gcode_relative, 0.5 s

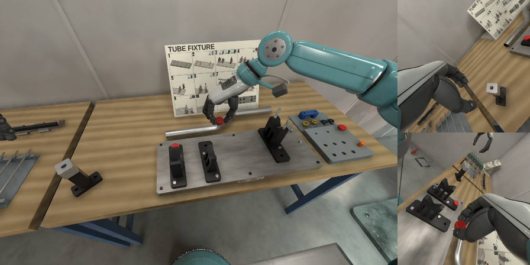R 481 -134 1015, 0 0 -100, 13 99 0, 21, tips 15 27 124, 22 62 126, 4 64 125. L 396 360 1098, 0 0 -100, -98 17 0, 47, tips 15 -16 125, 24 -77 126, 6 -78 125. Base. Camera 155 -13 1337, 66 -11 -75, -17 -99 0

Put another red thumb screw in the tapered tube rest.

T1 G91 G1 X-0.2 Y34.6 Z-70.5 A0.1 B0.2 C7.2 S6.6
T2 G91 G1 X0.0 Y0.0 Z0.0 A0.0 B0.0 C0.0 S47.3
